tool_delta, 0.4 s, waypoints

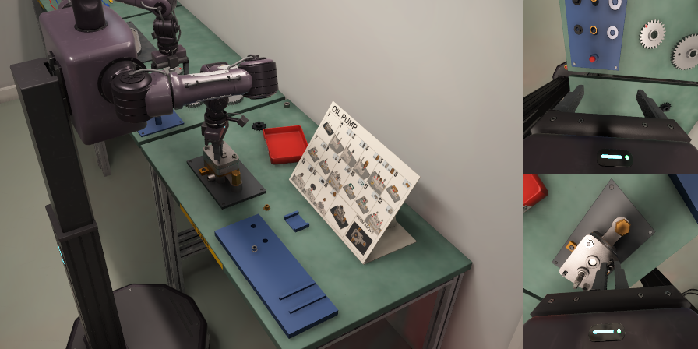R -140 1156 1511, 0 100 0, -22 0 -98, 12. L -318 1085 1839, 0 100 0, 87 0 49, 98. Base. Camera 1256, 0 63 77, 100 0 0

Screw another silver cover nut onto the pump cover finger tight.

R501502500500500500488 L500500500500500500500 B500500500
